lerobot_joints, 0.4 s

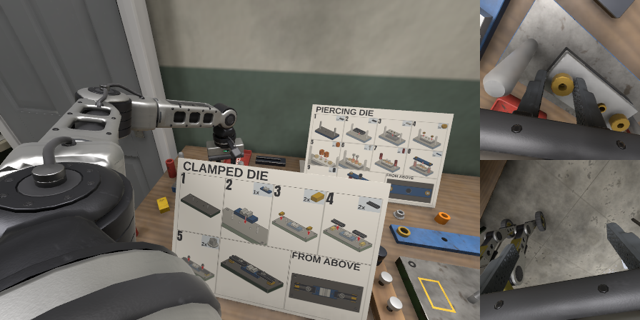R joints 101 -7 63 103 72 115 78, 305 -461 369, 0 0 -100, 0 -100 0, 110. L joints 76 79 -94 79 91 -72 -116, 399 531 74, 0 0 -100, -90 44 0, 34. Torso joints 484. Base. Head 52 36. Camera 95 69 524, 50 64 -58, 79 -62 0
{"right_j1.pos": 100.6, "right_j2.pos": -6.9, "right_j3.pos": 62.8, "right_j4.pos": 102.5, "right_j5.pos": 72.1, "right_j6.pos": 114.7, "right_j7.pos": 77.9, "right_grip.pos": 100, "left_j1.pos": 76.2, "left_j2.pos": 79.1, "left_j3.pos": -93.6, "left_j4.pos": 79.1, "left_j5.pos": 90.7, "left_j6.pos": -72.5, "left_j7.pos": -116.4, "left_grip.pos": 31, "t1.pos": 484.4, "forward.pos": 0.0, "left.pos": 0.0, "turn_left.pos": 0.0, "pan.pos": 51.8, "tilt.pos": 35.6}

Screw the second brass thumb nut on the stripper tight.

{"right_j1.pos": 100.5, "right_j2.pos": -7.0, "right_j3.pos": 62.9, "right_j4.pos": 102.7, "right_j5.pos": 72.2, "right_j6.pos": 114.6, "right_j7.pos": 77.9, "right_grip.pos": 100, "left_j1.pos": 77.3, "left_j2.pos": 79.0, "left_j3.pos": -95.3, "left_j4.pos": 79.1, "left_j5.pos": 90.9, "left_j6.pos": -72.1, "left_j7.pos": -66.1, "left_grip.pos": 31, "t1.pos": 485.6, "forward.pos": 0.0, "left.pos": 0.0, "turn_left.pos": 0.0, "pan.pos": 51.7, "tilt.pos": 35.6}
